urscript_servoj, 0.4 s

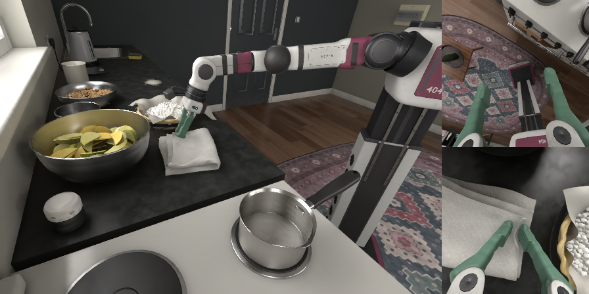R joints 7 80 25 -97 62 -7, 296 -749 38, 22 -30 -93, -83 -56 -2, 12. L joints 112 5 8 -156 115 -158, 527 -21 306, 0 0 -100, 0 -100 0, 100. Torso joints 776. Camera 906 -442 398, -82 -23 -52, -30 95 5
servoj([0.1203, 1.3945, 0.4305, -1.6875, 1.0902, -0.1217]) # right
rq_move(224) # right
servoj([1.9622, 0.0883, 0.1425, -2.7287, 2.0005, -2.7508]) # left
rq_move(0) # left
set_torso([0.776])

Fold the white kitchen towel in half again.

servoj([0.1280, 1.3940, 0.4331, -1.6964, 1.0945, -0.1208]) # right
rq_move(240) # right
